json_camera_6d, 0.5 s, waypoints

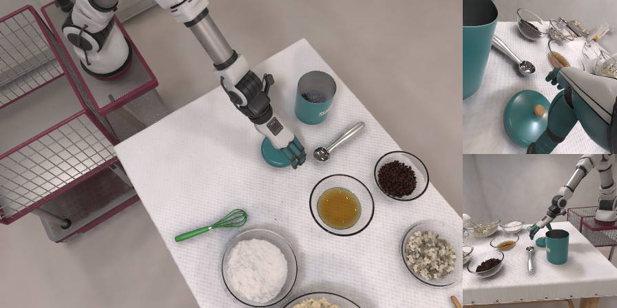R 140 -28 1157, 7 37 93, 73 62 -30, 96, tips 14 -30 113, 21 126 111, 4 127 111, -14 124 110. Camera 1975, -7 -37 -93
{"arm": {"position": [0.140, -0.028, 1.157], "rotation": [0.683, -0.696, 0.222, 0.727, 0.618, -0.301], "gripper": 0.096, "thumb": [0.014, -0.030, 0.113], "index": [0.021, 0.126, 0.111], "middle": [0.004, 0.127, 0.111], "ring": [-0.014, 0.124, 0.110]}}

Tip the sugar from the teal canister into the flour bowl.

{"arm": {"position": [0.139, -0.033, 1.147], "rotation": [0.693, -0.707, 0.138, 0.706, 0.628, -0.328], "gripper": 0.096, "thumb": [0.016, -0.036, 0.106], "index": [0.021, 0.130, 0.107], "middle": [0.004, 0.131, 0.108], "ring": [-0.013, 0.131, 0.104]}}
